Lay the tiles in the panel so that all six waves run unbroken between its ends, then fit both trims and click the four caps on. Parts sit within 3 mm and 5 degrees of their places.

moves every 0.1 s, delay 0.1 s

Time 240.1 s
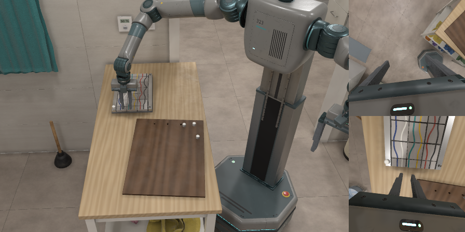C541 R434800617499600500600501497029e468691683 L614699429500600500427500569128e686667455

R573498467
R574498467
R576499467
R578499467e495521471
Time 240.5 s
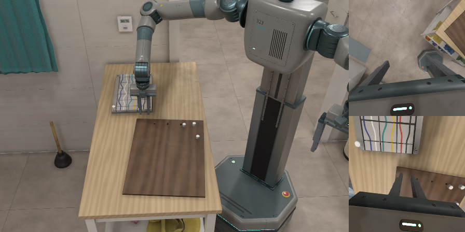C541 R459800605499600500600501497029e468694681 L614699429500600500427500569128e686667455

R579500465
R578499464
R576499465
R573499466
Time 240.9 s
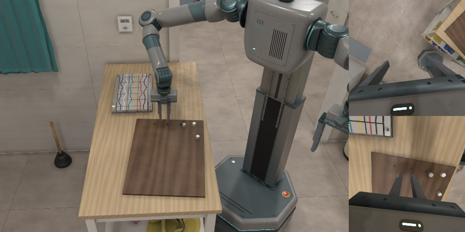C541 R485800593499600500600501497029e466702670 L614699428500600500427500569128e686667455

R571501465e506538443
R568501467e509537442
R563502471e512535444
R552502478500501500500
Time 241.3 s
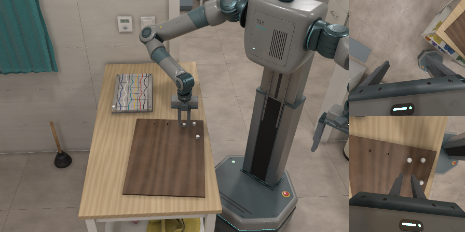C541 R509800580500600500600500497029e467715652 L614699428500600500427500569128e686667455

R537501485
R522501492
R509502497
R502503500
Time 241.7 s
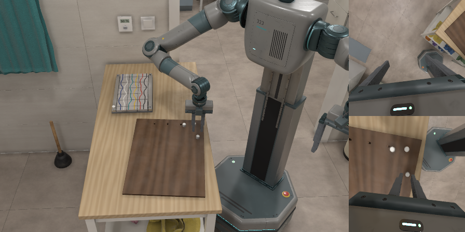C541 R524801573499600500600501496029e471724639 L614699428500600500427500569128e686667455

R499503500
hold
hold
hold
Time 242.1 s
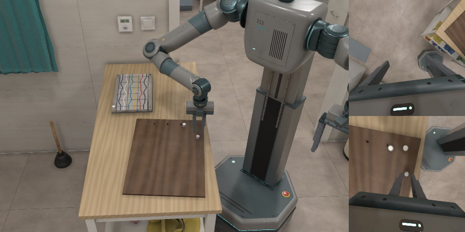C541 R524802573500600500600500496029e472725639 L614699428500600500427500569128e686667455

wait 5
R499500502
hold
hold
hold
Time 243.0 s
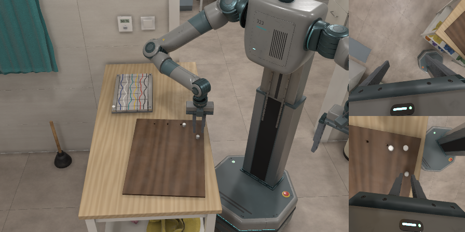C541 R524802573500600500600500496029e472725639 L614699428500600500427500569128e686667455

R499505501
R499512501
R499518501
R500520501
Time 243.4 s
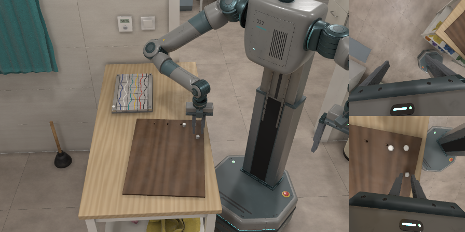C541 R524804573500600500600500496029e472725639 L614699428500600500427500569128e686667455

R499518501
R499514500
R500509500
R500505501
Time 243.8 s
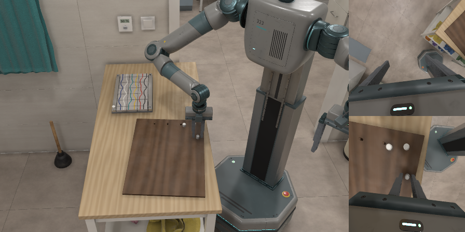C541 R523810573500600500600500496029e474728640 L614699428500600500427500569128e686667455

hold
hold
hold
R500499501500500500479
hold
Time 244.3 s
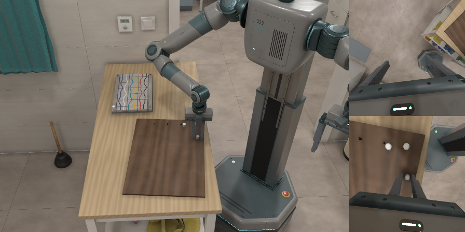C541 R523811573500600500600500496029e474728640 L614699428500600500427500569128e686667455

hold
hold
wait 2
R500493501
R498486502
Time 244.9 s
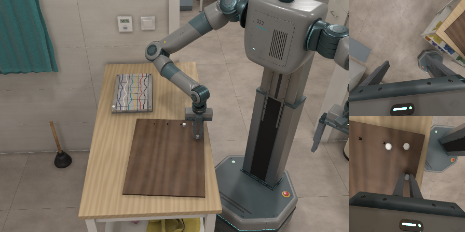C541 R523811573500600500600500496017e474728640 L614699428500600500427500569128e686667455

R494475506
R488470514
R476473526e484471530
R464482538e484465546
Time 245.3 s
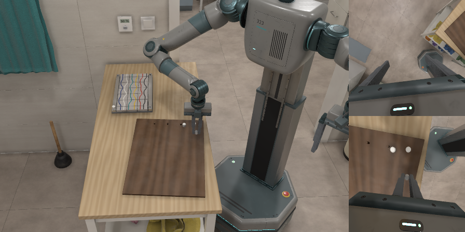C541 R522805574500600500600500496017e472725642 L614699428500600500427500569128e686667455

R451492548e486459562
R442498553e491456570
R437501556e497455571
R436502558e502454568
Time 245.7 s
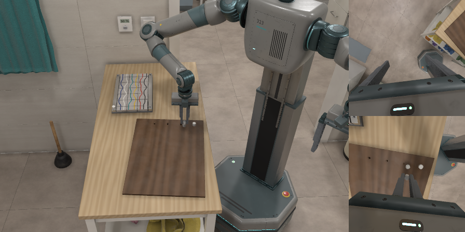C541 R507800588500600500600500496017e467712661 L614699428500600500427500569128e686667455

R437501559500500500500e506454563
R438499559
R437497558
R437497556
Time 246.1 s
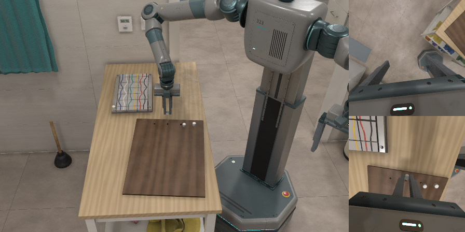C541 R483801611500600500600500496017e469696683 L614699428500600500427500569128e686667455

R444498550
R453500542
R468503530
R479506519
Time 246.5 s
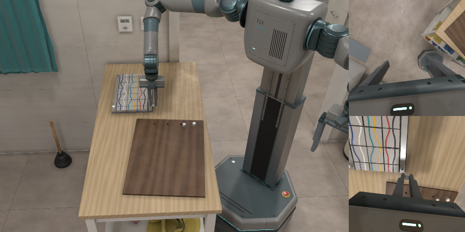C541 R464801627501600500600499496017e474685696 L614699429500600500427500569128e686667455

R491506510
R497505504
hold
hold
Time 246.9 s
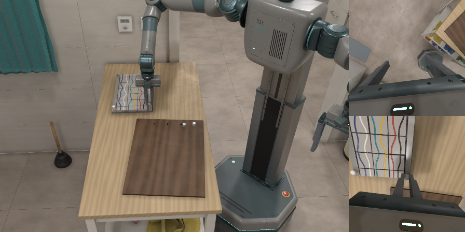C541 R461803631500600500600500496017e475684698 L614699428500600500427500569128e686667455

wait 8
R501499500
hold
hold
R502501500
R502502501
R502504501
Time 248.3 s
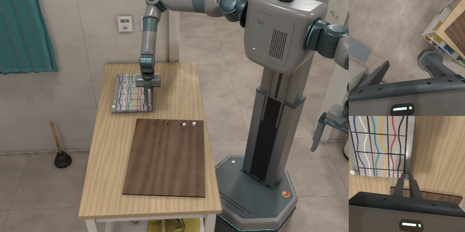C541 R461803631500600500600500496017e474684698 L614699429500600500427500569128e686667455

R502505502
R502507501
R501507501
R501508501
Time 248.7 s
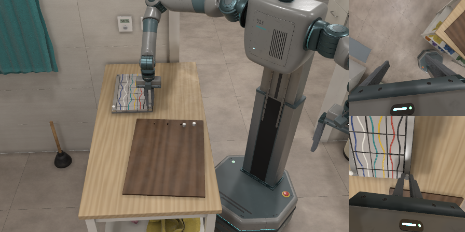C541 R461805631500600500600500496017e474685697 L614699429500600500427500569128e686667455

R501508501
R501507501
R501505500
hold
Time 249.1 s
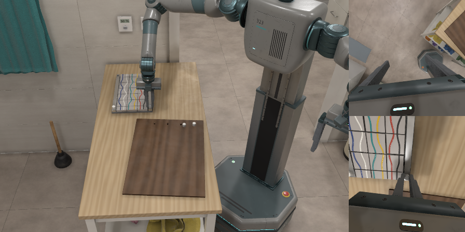C541 R461807631500600500600500496017e474686696 L614699429500600500427500569128e686667455

hold
R501502500
R501501501
R502500501
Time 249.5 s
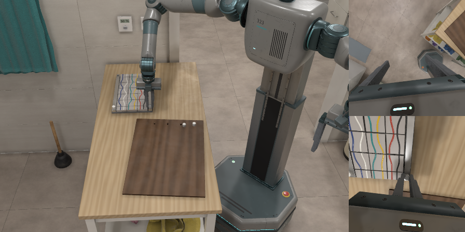C541 R461807631500600500600500496017e474687696 L614699428500600500427500569128e686667455

R502499500
hold
hold
hold
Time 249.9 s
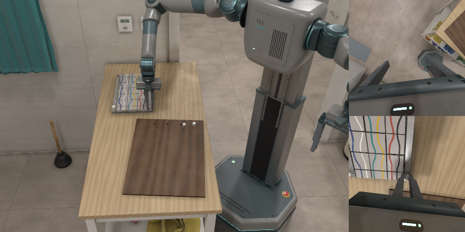C541 R461807631500600500600500496017e474687696 L614699429500600500427500569128e686667455

hold
hold
hold
R502498500
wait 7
R502498500500500500514
R502498500500500500510
hold
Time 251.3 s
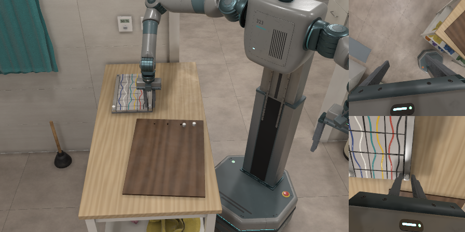C541 R462807631500600500600500496031e474687696 L614699429500600500427500569128e686667455

hold
R500497501
R500492502
R503486500500498500500
R508481497500495500500
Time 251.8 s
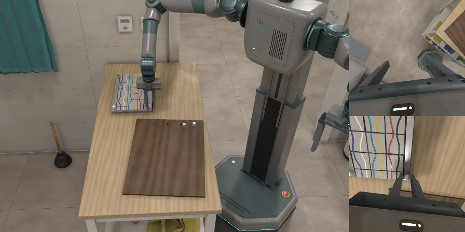C541 R462807631500600500600500496027e474686697 L614699428500600500427500569128e686667455

R519482488499487500500
R534487476500478500500
R549494464500468500500e490516479
R560499455500462500500e486526466
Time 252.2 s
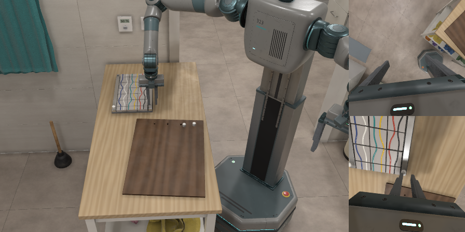C541 R467801628500600500600500509027e474685697 L614699429500600500427500569128e686667455

R564500451500458500500e485532458
R565500450500457499500e485535451
R563500453500459499500
R559500458500462500500
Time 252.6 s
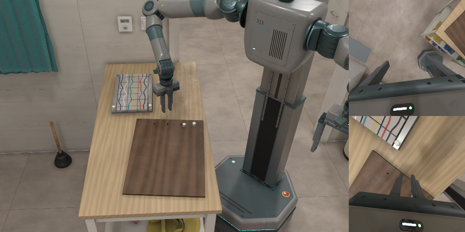C541 R487801611500600500585500553027e469694685 L614699428500600500427500569128e686667455

R550500466500469500500
R536500476500478500500
R522501486500487500500
R510502494
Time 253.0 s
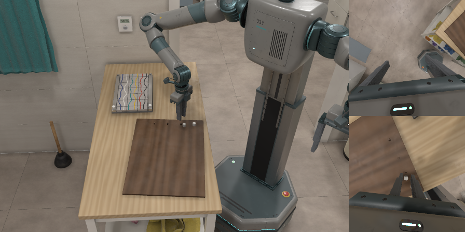C541 R503801599500600500560500580027e467705669 L614699428500600500427500569128e686667455

R504503498500497499500
R501503500
hold
R500501501
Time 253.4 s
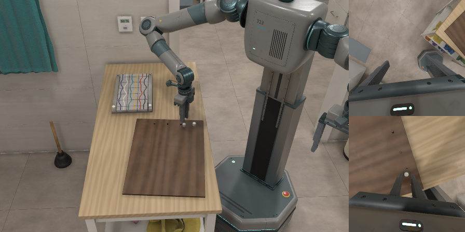C541 R507802596500600500553500585027e467707666 L614699428500600500427500569128e686667455

hold
hold
hold
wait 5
R501506500500500500504
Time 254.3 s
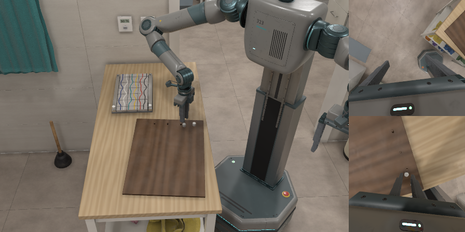C541 R507802596501600500553499585027e467707666 L614699428500600500427500569128e686667455

R501512500
R501518500500500500497
R501519501
R501518501
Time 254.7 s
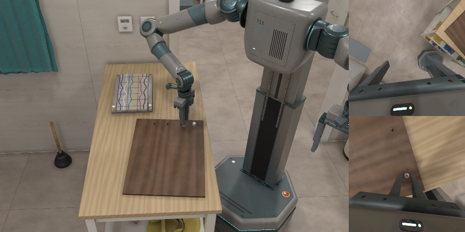C541 R507806596501600500553499585028e467709665 L614699428500600500427500569128e686667455

R501514501
R501508500499500501500
R501504501e499500496
Re499499497
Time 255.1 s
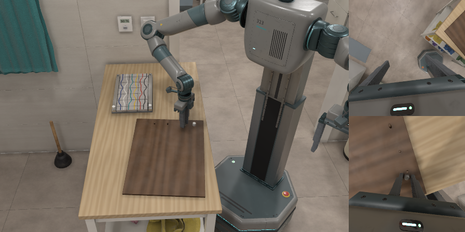C541 R507811596500600500553500585028e468712664 L614699428500600500427500569128e686667455

hold
hold
R500500501500500500480
hold
hold
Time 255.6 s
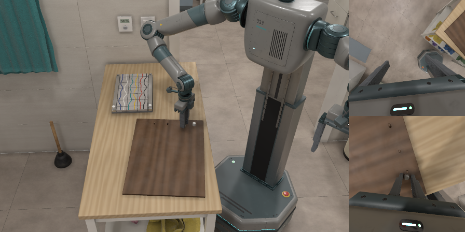C541 R507811596500600500553500585028e468712664 L614699428500600500427500569128e686667455

hold
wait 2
R500493500
R500485501
R497474506
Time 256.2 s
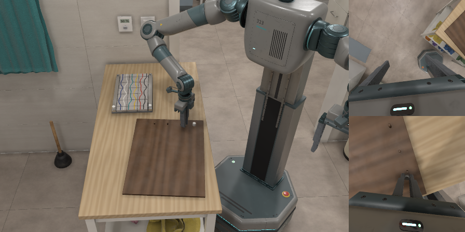C541 R507810596500600500553500585017e468711664 L614699428500600500427500569128e686667455

R494468514
R488472531
R482480548
R475490564
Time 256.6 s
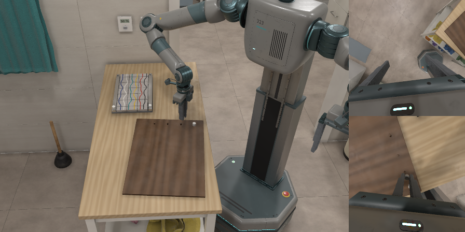C541 R505801601500600500553500585017e467705670 L614699428500600500427500569128e686667455

R470495574
R468497578
R467497578
R467498577
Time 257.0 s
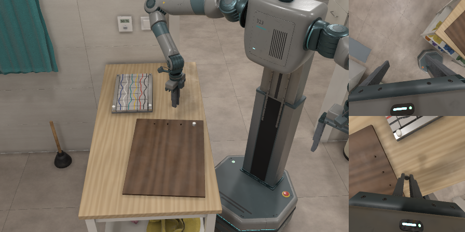C541 R495799626500600500553500585017e473690693 L614699429500600500427500569128e686667455

R466501576
R466503576
R466503576
R467500575e525465528
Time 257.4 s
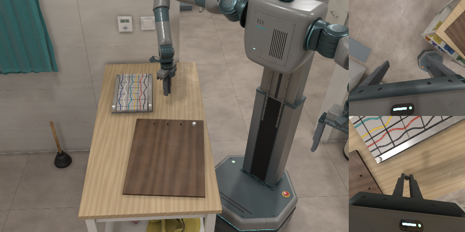C541 R484800652500600500553500585017e482673710 L614699428500600500427500569128e686667455

R468497574
R466496575
R465497577
R463498578
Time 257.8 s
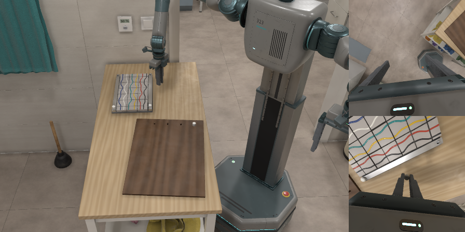C541 R473800678500600500553500585017e491661718 L614699429500600500427500569128e686667455

R464499575e507490505
R469501568e505497504
R476503557
R484506541
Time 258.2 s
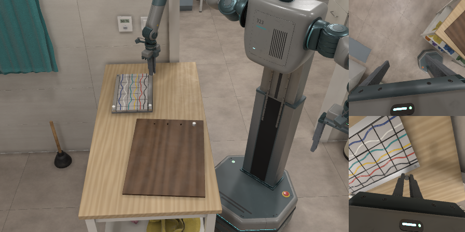C541 R461800702500600500553500585017e494656721 L614699429500600500427500569128e686667455

R490508526
R495508512
R499506505
hold
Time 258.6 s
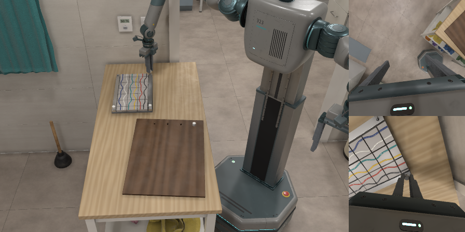C541 R457803711500600500553500585017e494658720 L614699429500600500427500569128e686667455

R501501501
hold
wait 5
R502499500
R502499499
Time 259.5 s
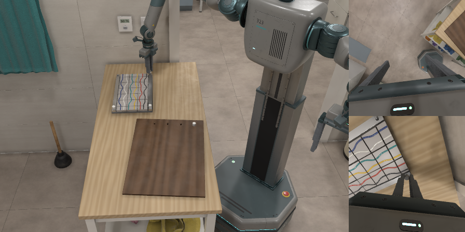C541 R457803711500600500553500585017e493659720 L614699429500600500427500569128e686667455

hold
hold
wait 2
R502501499
R502503499
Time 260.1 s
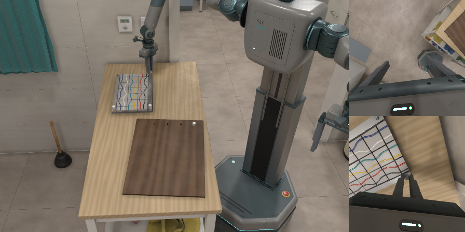C541 R458803711500600500553500585017e493659720 L614699429500600500427500569128e686667455

R502505499
R502507500
R502508500
R501509500
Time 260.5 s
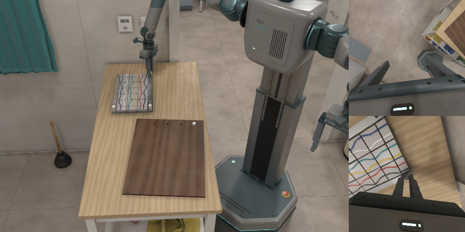C541 R458805711500600500553500585017e492660719 L614699429500600500427500569128e686667455

R501509499
R501507499
R501506499
hold
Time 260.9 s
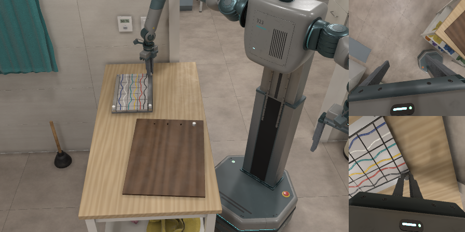C541 R458807711500600500553500585017e491662718 L614699429500600500427500569128e686667455

hold
R501504499
R501502499
R501501499
R501500499
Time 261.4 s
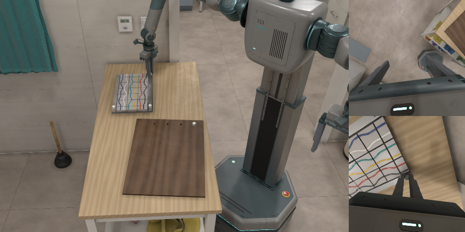C541 R458807711500600500553500585017e491662718 L614699428500600500427500569128e686667455

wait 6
R501499499
hold
R501498498
hold
hold
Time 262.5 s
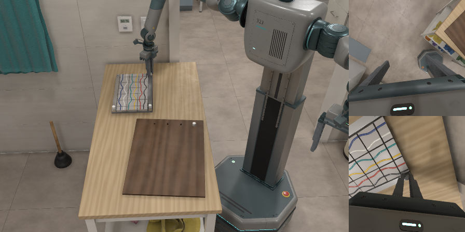C541 R458807711500600500553500585017e491662718 L614699429500600500427500569128e686667455

hold
hold
hold
R501499500500500500500
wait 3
R501499500500500500514
R501499500500500500510
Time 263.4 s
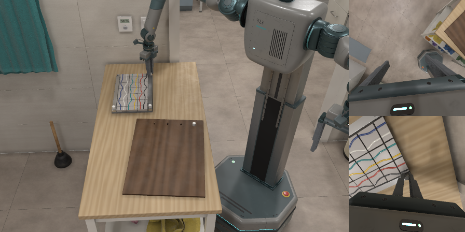C541 R458807711500600500553500585017e491662718 L614699429500600500427500569128e686667455

hold
hold
R501497500
R502492500
R503487498
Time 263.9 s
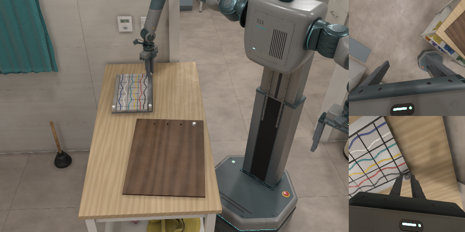C541 R458807711500600501553500585027e491662718 L614699429500600500427500569128e686667455

R505482493499500500503
R510481482499499500500
R519485465499498500496
R527490449500497500500
